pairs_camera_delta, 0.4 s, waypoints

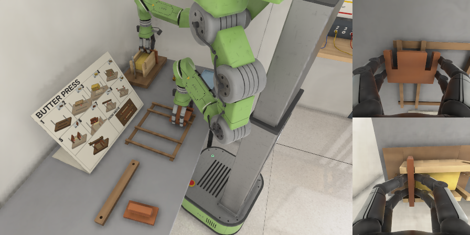R -158 -377 1320, 0 69 73, -36 68 -64, 5, tips 18 -11 145, 18 10 146, -18 10 146, -18 -11 146. L 30 -16 1092, -1 68 74, -38 68 -63, 106, tips 19 62 147, 18 -60 147, -18 -61 147, -18 61 147. Base. Camera 819, 0 -68 -74

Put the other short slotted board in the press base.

R: position x=+0 y=+1 z=+1 rotation rx=+0.0 ry=+0.0 rz=+0.0 grip=-5 thumb thumb_x=+0 thumb_y=+28 thumb_z=-16 index index_x=+0 index_y=-42 index_z=-34 middle middle_x=+0 middle_y=-42 middle_z=-30 ring ring_x=+0 ring_y=+41 ring_z=-30 | L: position x=+0 y=+0 z=+1 rotation rx=+0.3 ry=+0.3 rz=+0.3 grip=-14 thumb thumb_x=+0 thumb_y=-18 thumb_z=+1 index index_x=+0 index_y=+29 index_z=+1 middle middle_x=+0 middle_y=+28 middle_z=+1 ring ring_x=+0 ring_y=-29 ring_z=+1 | base forward=-1 left=+0 turn_left=+0.0
